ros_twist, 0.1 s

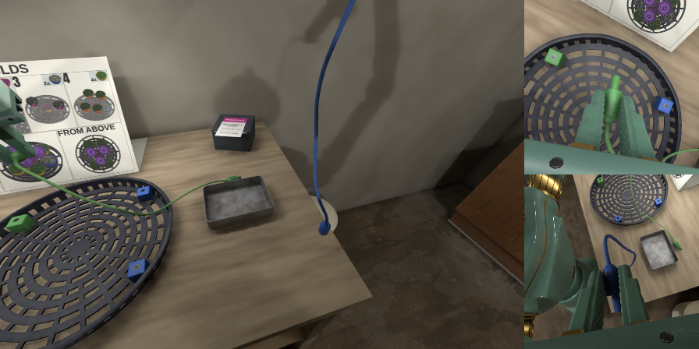R 449 -123 501, -17 64 -75, 97 25 0, 16. L 473 424 196, 31 23 -92, 60 -80 0, 16. Base. Head 5 42. Camera 242 7 386, 74 6 -67, 9 -100 0

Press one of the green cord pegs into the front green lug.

right_twist: {linear: {x: 0.000, y: 0.000, z: 0.000}, angular: {x: 0.00, y: 0.00, z: 0.00}}
right_gripper: {position: 0.000}
left_twist: {linear: {x: 0.000, y: 0.000, z: 0.000}, angular: {x: 0.00, y: 0.00, z: 0.00}}
left_gripper: {position: 0.000}
cmd_vel: {linear: {x: 0.000, y: 0.000}, angular: {z: 0.00}}
head: {pan: 0.00, tilt: 0.00}
